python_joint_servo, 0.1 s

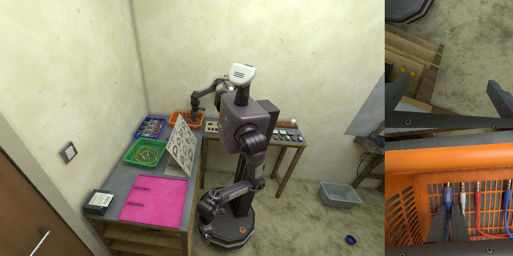R joints 95 109 -130 73 -55 8 76, 155 -687 816, 0 0 -100, 32 95 0, 7. L joints -17 1 20 119 25 -105 -43, 323 368 841, 0 0 -100, 0 100 0, 110. Torso joints 777. Base. Camera 469 775 1818, -16 -79 -59, -98 19 0
right.servo_j([1.652, 1.911, -2.266, 1.281, -0.965, 0.140, 1.323])
right.gripper.move(0.007)
left.servo_j([-0.295, 0.010, 0.342, 2.077, 0.441, -1.827, -0.754])
left.gripper.move(0.110)
torso.move(0.777)
base.move(0.000, 0.000, 0.000)

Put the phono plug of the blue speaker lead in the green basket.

right.servo_j([1.637, 1.945, -2.218, 1.319, -0.978, 0.105, 1.317])
right.gripper.move(0.000)
left.servo_j([-0.295, 0.009, 0.344, 2.077, 0.441, -1.826, -0.756])
